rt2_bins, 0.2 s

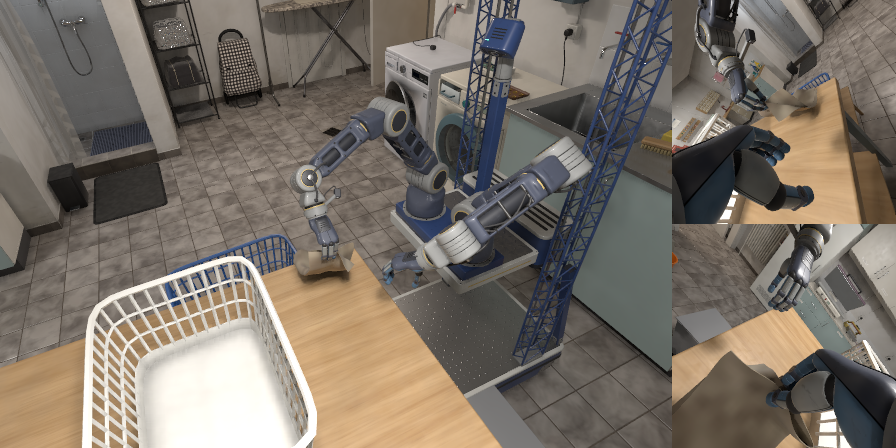R 691 128 1039, 0 0 -100, -1 100 0, 0, tips 12 32 106, 16 44 106, 2 41 107, -11 39 102. L 565 296 1033, 5 -7 -100, -64 76 -9, 48, tips 13 -9 105, 18 -69 106, 4 -69 106, -10 -70 102. Camera 980 925 1825, -28 -73 -63, -91 41 -6

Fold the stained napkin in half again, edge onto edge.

0 128 137 120 128 128 128 255 128 128 128 128 128 128 128 128 128 128 128 128 128 128 128 128 128 128 102 128 128 128 128 128 128 128 128 128 128 128 128
